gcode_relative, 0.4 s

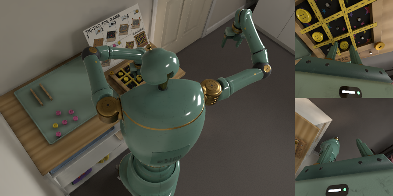R 405 -510 294, 1 0 -100, -17 -99 0, 75. L 442 15 67, -1 -1 -100, -7 -100 1, 37. Base. Camera -499 257 1386, 50 -17 -85, -23 -97 5

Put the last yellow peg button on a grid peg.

T2 G91 G1 X-1.0 Y28.1 Z20.7 A0.0 B0.1 C-1.5 S37.5
